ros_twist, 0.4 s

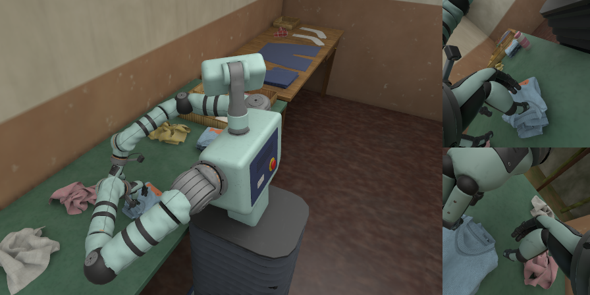R 479 140 108, 0 -14 -99, 8 99 -14, 30, tips 13 18 105, 18 61 105, 4 61 106. L 374 133 107, 1 -17 -98, -10 98 -17, 30, tips 13 -18 104, 18 -60 106, 3 -61 105. Base. Camera -301 764 1016, 37 -71 -60, -88 -48 2

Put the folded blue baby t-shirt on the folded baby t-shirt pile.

right_twist: {linear: {x: -0.012, y: -0.022, z: -0.025}, angular: {x: 0.11, y: 0.00, z: 0.01}}
right_gripper: {position: 0.040}
right_thumb: {thumb_x: 0.000, thumb_y: -0.012, thumb_z: 0.000}
right_index: {index_x: 0.000, index_y: 0.014, index_z: 0.000}
right_middle: {middle_x: 0.000, middle_y: 0.011, middle_z: 0.000}
left_twist: {linear: {x: 0.008, y: -0.005, z: -0.024}, angular: {x: 0.13, y: 0.00, z: -0.02}}
left_gripper: {position: 0.040}
left_thumb: {thumb_x: 0.001, thumb_y: 0.011, thumb_z: 0.001}
left_index: {index_x: -0.001, index_y: -0.010, index_z: 0.001}
left_middle: {middle_x: -0.001, middle_y: -0.011, middle_z: 0.001}
cmd_vel: {linear: {x: 0.000, y: 0.000}, angular: {z: 0.000}}
